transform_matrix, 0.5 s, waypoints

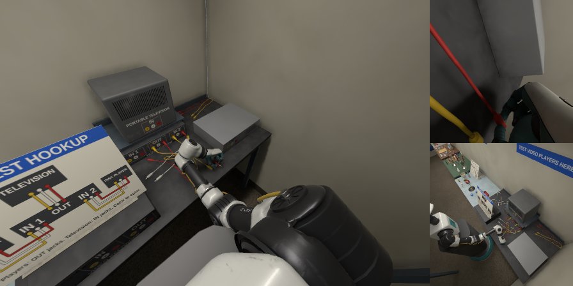R 401 -358 18, -55 -15 -82, 27 -96 0, 2, tips 18 34 106, 18 57 108, 7 45 63, -10 43 56, -22 42 52. Base. Head -38 45. Camera 68 -53 670, 53 -43 -73, -62 -79 1
matrix: 0.791 0.272 -0.548 0.401 0.224 -0.962 -0.154 -0.358 -0.569 -0.001 -0.822 0.018; gripper: 0.002; thumb: 0.018 0.034 0.106; index: 0.018 0.057 0.108; middle: 0.007 0.045 0.063; ring: -0.010 0.043 0.056; little: -0.022 0.042 0.052
base: 0.000 0.000 0.000
head: -0.667 0.790

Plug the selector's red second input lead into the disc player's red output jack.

matrix: 0.788 0.273 -0.551 0.398 0.228 -0.962 -0.151 -0.359 -0.571 -0.006 -0.821 0.017; gripper: 0.000; thumb: 0.018 0.043 0.102; index: 0.020 0.049 0.103; ring: -0.011 0.043 0.056; little: -0.022 0.042 0.051
